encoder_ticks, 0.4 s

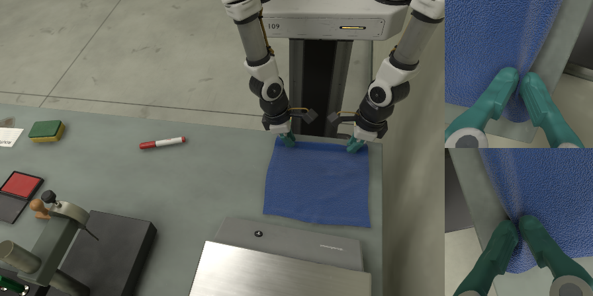R joints -1 52 14 119 55 6 42, 383 -36 22, 6 29 -95, 100 4 7, 2. L joints 13 50 14 123 43 4 44, 379 124 22, 8 -24 -97, -100 -4 -7, 3. Torso joints 815. Camera 955 46 764, -55 -27 -79, -26 95 -15
2038,2642,2211,3400,2673,2118,2526,2,2194,2622,2209,3453,2540,2098,2554,3,815

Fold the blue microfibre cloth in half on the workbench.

1904,2562,2068,3354,2631,2253,2642,0,2083,2536,2103,3412,2530,2220,2625,2,815
